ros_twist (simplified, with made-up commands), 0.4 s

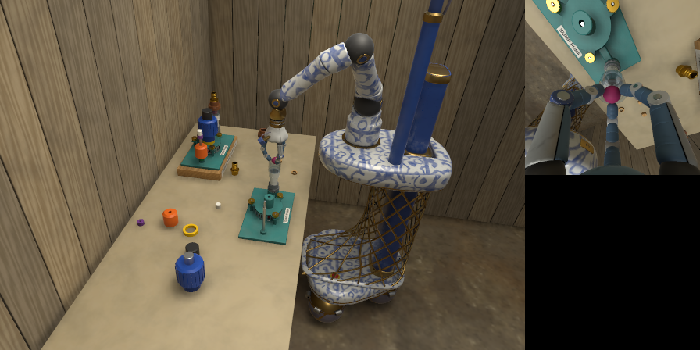R 404 175 201, 0 0 -100, 47 -88 0, 27, tips 0 -22 146, 18 10 147, -18 10 146. Base. Camera 293 1491 1042, 10 -81 -57, -99 -14 3

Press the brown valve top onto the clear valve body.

twist: {linear: {x: 0.000, y: 0.000, z: 0.000}, angular: {x: 0.00, y: 0.00, z: 0.00}}
gripper: {position: 0.061}
thumb: {thumb_x: 0.000, thumb_y: -0.041, thumb_z: 0.000}
index: {index_x: 0.038, index_y: 0.025, index_z: 0.000}
middle: {middle_x: -0.038, middle_y: 0.023, middle_z: 0.000}
cmd_vel: {linear: {x: 0.000, y: 0.000}, angular: {z: 0.000}}
